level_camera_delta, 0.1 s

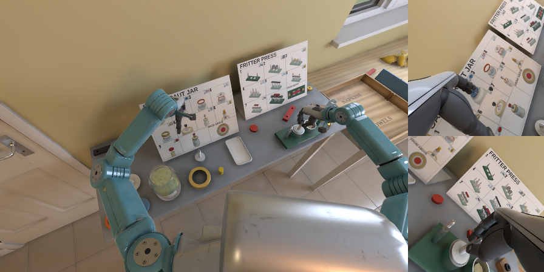R 433 730 532, -1 100 6, -41 -6 91, 5, tips 15 37 124, 21 57 125, 4 57 125. L -113 593 467, 0 100 0, -5 0 -100, 96, tips 15 12 123, 21 -106 124, 4 -106 125. Base. Camera 846, -3 84 54, 100 4 0

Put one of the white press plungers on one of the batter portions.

R501503501500500500495t501514495i499491497m500494498 L500500500 B500500500
